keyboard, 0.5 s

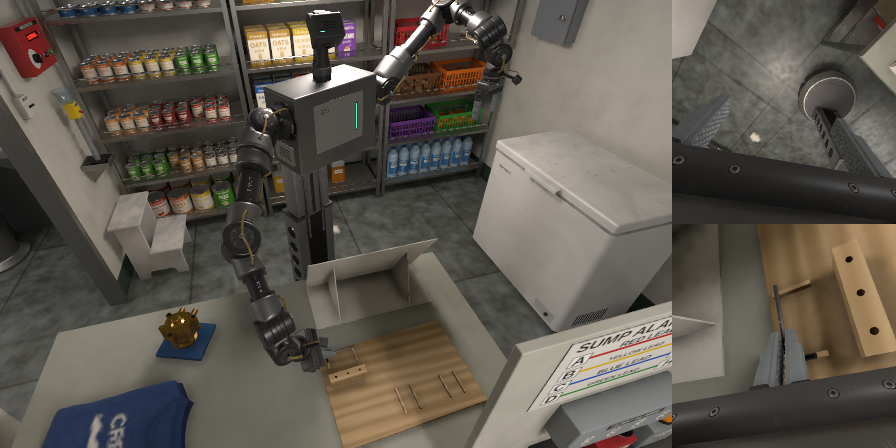R -51 980 592, 59 72 35, 28 22 -93, 5. L 543 540 1313, 0 100 0, -76 0 -65, 110. Base. Camera 1023, -2 63 78, 100 4 0

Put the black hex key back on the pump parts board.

R> f4 x5
